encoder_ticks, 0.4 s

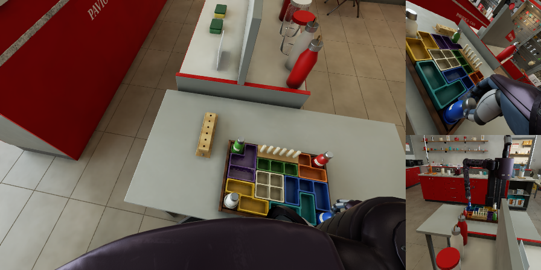R joints 81 133 -144 120 -40 -1 97, 107 -406 117, 0 1 -100, 100 0 0, 18, tips 12 23 104, 20 54 106, 5 53 105, -9 36 47, -18 35 43. Torso joints 847. Base. Camera 113 -13 700, 48 -7 -88, -15 -99 0
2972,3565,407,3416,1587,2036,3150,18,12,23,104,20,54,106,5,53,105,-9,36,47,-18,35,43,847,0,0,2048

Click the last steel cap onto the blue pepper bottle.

3002,3563,382,3395,1584,2040,3143,3,14,42,99,18,42,102,5,44,102,-9,36,47,-18,35,43,847,0,0,2048
